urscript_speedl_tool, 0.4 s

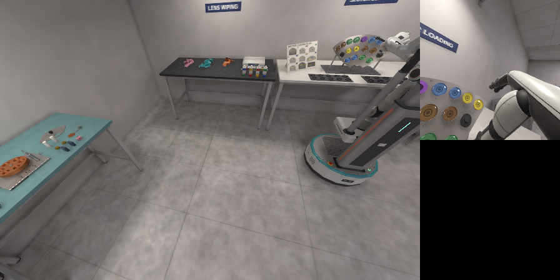R 1709 461 1586, 49 62 61, 73 -68 10, 136, tips 21 -16 175, 34 148 177, 9 148 178, -14 57 94, -31 56 85. Base. Camera 1618, -4 73 68, 100 6 0

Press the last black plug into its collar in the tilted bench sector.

halt
